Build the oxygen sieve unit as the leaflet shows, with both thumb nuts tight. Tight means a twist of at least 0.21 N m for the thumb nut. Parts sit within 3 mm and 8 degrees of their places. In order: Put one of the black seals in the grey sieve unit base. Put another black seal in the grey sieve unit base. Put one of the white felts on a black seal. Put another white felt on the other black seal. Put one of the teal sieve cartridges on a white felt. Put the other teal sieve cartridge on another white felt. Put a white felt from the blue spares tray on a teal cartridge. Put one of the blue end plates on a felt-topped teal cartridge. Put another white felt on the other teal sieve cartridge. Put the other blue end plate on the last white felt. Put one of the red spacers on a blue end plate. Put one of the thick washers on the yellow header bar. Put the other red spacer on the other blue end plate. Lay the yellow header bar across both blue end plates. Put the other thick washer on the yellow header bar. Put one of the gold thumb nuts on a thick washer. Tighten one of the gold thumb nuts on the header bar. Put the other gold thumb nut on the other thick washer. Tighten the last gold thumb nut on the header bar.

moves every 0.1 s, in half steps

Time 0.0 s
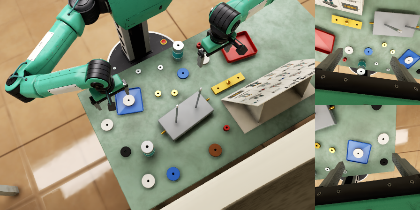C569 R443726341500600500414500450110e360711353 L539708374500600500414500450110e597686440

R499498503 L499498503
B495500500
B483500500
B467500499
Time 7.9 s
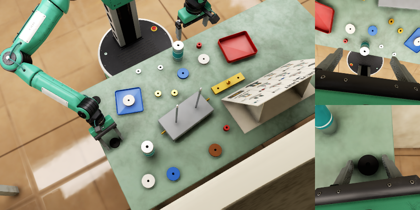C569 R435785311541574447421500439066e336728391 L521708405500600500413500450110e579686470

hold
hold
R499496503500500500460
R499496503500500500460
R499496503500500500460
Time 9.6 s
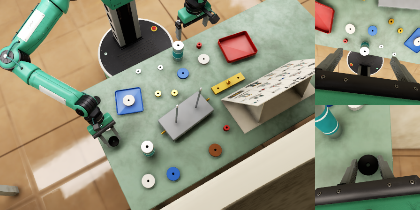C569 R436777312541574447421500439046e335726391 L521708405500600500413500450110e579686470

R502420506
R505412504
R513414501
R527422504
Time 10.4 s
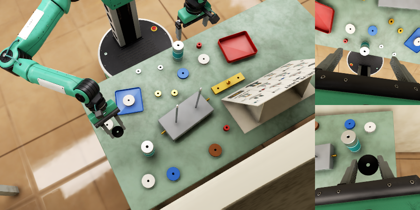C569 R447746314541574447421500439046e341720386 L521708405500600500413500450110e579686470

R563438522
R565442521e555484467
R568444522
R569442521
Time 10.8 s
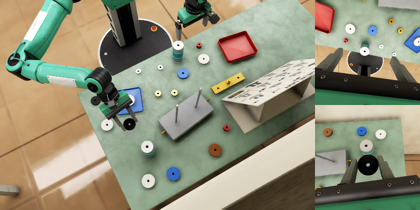C569 R461734319541574447421500438046e352717379 L521708405500600500413500450110e579686470

R571442519
R572442524
R574444527
R573446526
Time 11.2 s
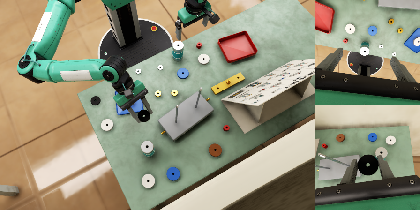C569 R475724322541574447421500439046e367713373 L521708405500600500413500450110e579686470

R575452524
R577462525
R581472527
R581484527
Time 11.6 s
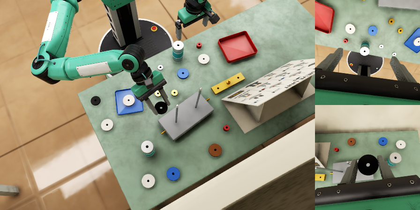C569 R491716327541574447421500439046e383708370 L521708405500600500413500450110e579686470

R577496528
R565502524
R548506521
R529514514
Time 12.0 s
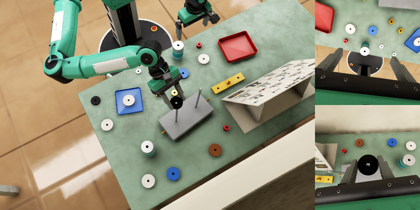C569 R506716332541574447421500439046e395707369 L521708405500600500413500450110e579686470

R517520508
R507520503
R502514503
R498506504
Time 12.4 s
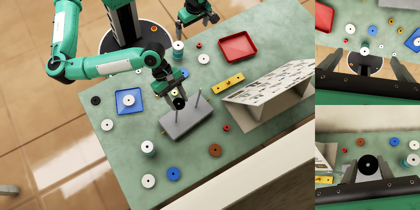C569 R507720332541574447421500438046e397709369 L521708405500600500413500450110e579686470

hold
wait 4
R498500501
hold
hold
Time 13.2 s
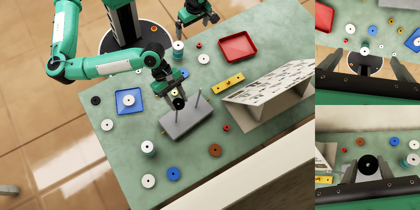C569 R507721332541574447421500439046e396709369 L521708405500600500413500450110e579686470

hold
R497498502
R496500501
R494502499
R494502499
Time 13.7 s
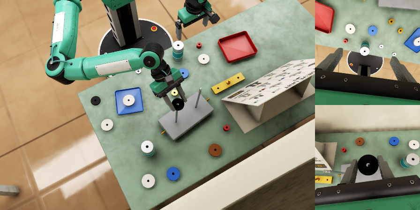C569 R507721332541574447421500438046e396709369 L521708405500600500413500450110e579686470

hold
hold
hold
R499500503
R499502506
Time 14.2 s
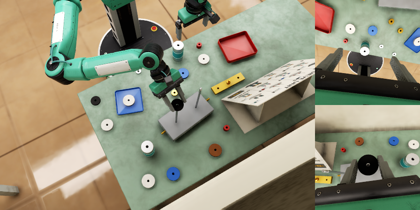C569 R506722332541574447421500439046e395710369 L521708405500600500413500450110e579686470

R499504506
R501504504
R501504502
R501506502
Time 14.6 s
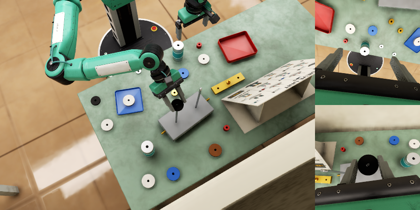C569 R506723332541574447421500439046e395710369 L521708405500600500413500450110e579686470

R501506502
R499506503
R499504503
R498504501
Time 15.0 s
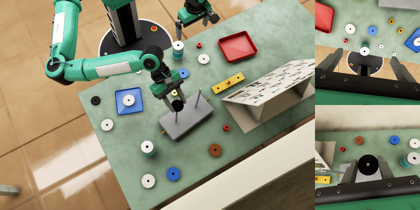C569 R506725332541574447421500439046e395711369 L521708405500600500413500450110e579686470

R499504503
R499506503
R499504503
hold
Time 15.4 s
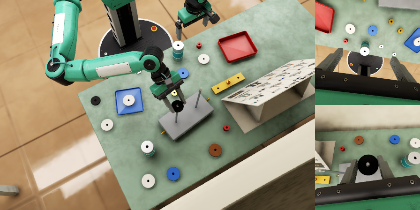C569 R506726332541574447421500439046e395712369 L521708405500600500413500450110e579686470

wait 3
R499498503
hold
hold
R499500503
R499504503
R499510503
R498518501
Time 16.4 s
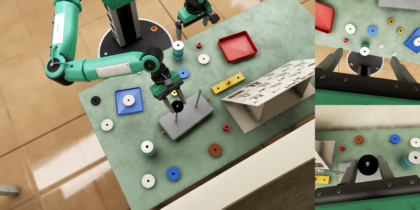C569 R506727332541574447421500439046e394712369 L521708405500600500413500450110e579686470

R498526501
R499538503
R499534503
R499534503
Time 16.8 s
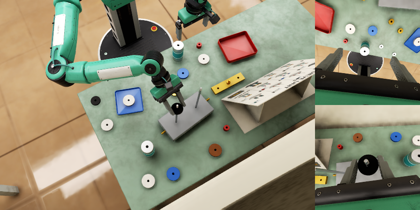C569 R506733332541574447421500438046e393716370 L521709405500600500413500450110e579686470

R499536503
R499536503
R498536501
R498536501
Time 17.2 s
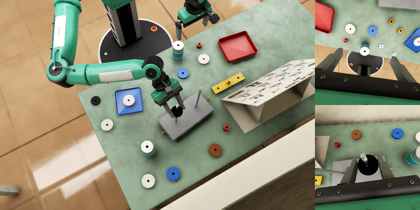C569 R506742332541574447421500439046e393719370 L521708405500600500413500450110e579686470

R499534503
R499528503
R499522503
R498516501
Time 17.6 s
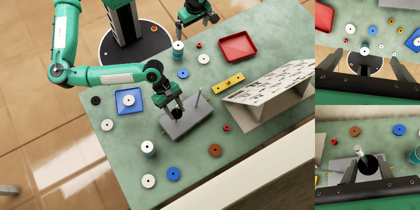C569 R506749332541574447421500439046e392722371 L521708405500600500413500450110e579686470

R498512501
R499508503
R499504503
hold
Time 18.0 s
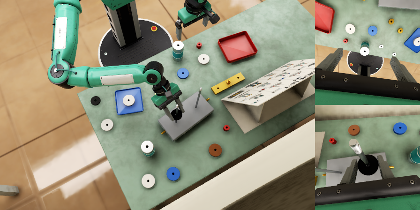C569 R506751332541574447421500439046e392723371 L521708405500600500413500450110e579686470

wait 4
R499500503
R499504503
R499512503
R498518501
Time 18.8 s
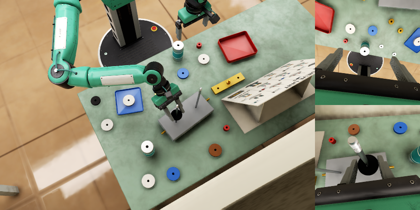C569 R506753332541574447421500439046e392724371 L521708405500600500413500450110e579686470

R500524500
R501530502
R499534503
R498534501
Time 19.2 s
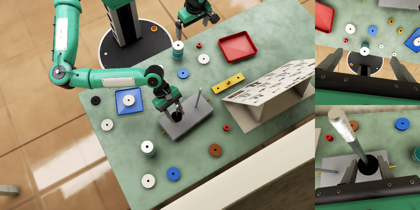C569 R506759332541574447421500438046e391727372 L521708405500600500413500450110e579686470

R498534501
R501536502
R499536503
R499534503
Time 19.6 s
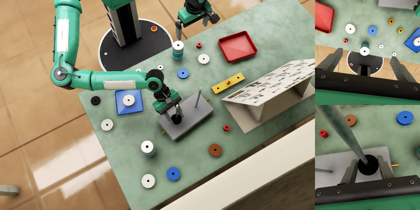C569 R506766332541574447421500439046e391731372 L521708405500600500413500450110e579686470

R499530503
R501528502
R500522500
R498518501
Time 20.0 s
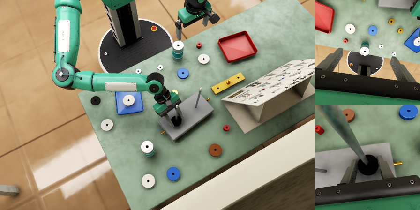C569 R506773332541574447421500438046e391733373 L521708405500600500413500450110e579686470

R498514501
R499508503
R499504503
hold
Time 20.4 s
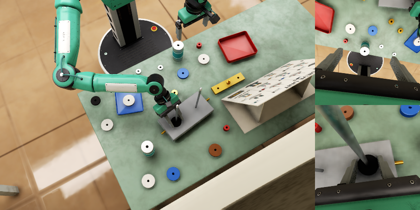C569 R506776332541574447421500439046e391734373 L521708405500600500413500450110e579686470

hold
hold
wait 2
R500498500500500500520
hold
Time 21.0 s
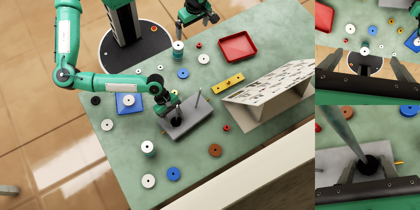C569 R506776332541574447421500439066e391734373 L521708405500600500413500450110e579686470

hold
hold
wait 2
R496490508 L502504503497502499470e504498507
R492482513 L507512507494504499500e511494517
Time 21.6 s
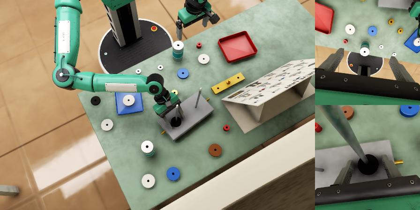C569 R506775332541574447421500438066e391734373 L522709405500600499413500451094e579686471

R485470520 L512522511491508497500e519492528
R479462526 L516534513488512496500e526490538
R470456535 L521544517483516497500e534498550
R458456538 L528552520479518495500e539518554
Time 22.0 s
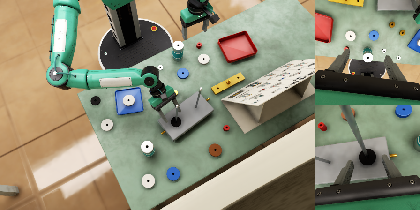C569 R502768337541574447421500438066e386731373 L525716407502600491409498458080e584684479

R444466538500498500500 L529558521477520494500e540536555
R431476534500496500500 L531558520477522494500
R424490530500496500500 L531558518478522496500
R423500525500496500500 L531558518478520496500
